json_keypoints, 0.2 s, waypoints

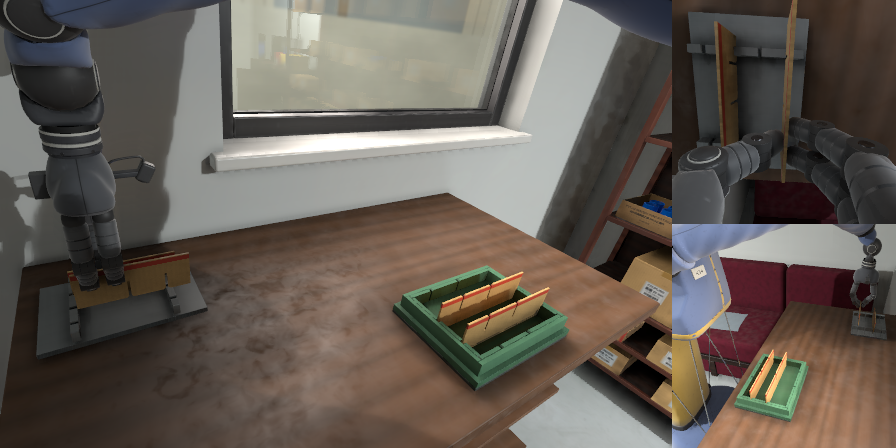R 795 281 105, 0 0 -100, -100 3 0, 0, tips 0 -10 176, 15 11 178, -15 11 177. Camera 264 282 447, 70 -54 -46, -56 -82 11
{"arm": {"points": [795.3, 281.1, 225.0, 805.3, 280.7, 105.0, 785.3, 281.4, 105.0], "thumb": [0.0, -9.9, 176.0], "index": [15.2, 10.6, 177.8], "middle": [-15.2, 10.8, 177.3]}}

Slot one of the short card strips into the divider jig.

{"arm": {"points": [795.6, 280.9, 241.8, 805.5, 280.3, 121.8, 785.4, 281.0, 121.8], "thumb": [0.0, 0.7, 171.1], "index": [15.2, 2.2, 174.4], "middle": [-15.2, 3.0, 174.4]}}
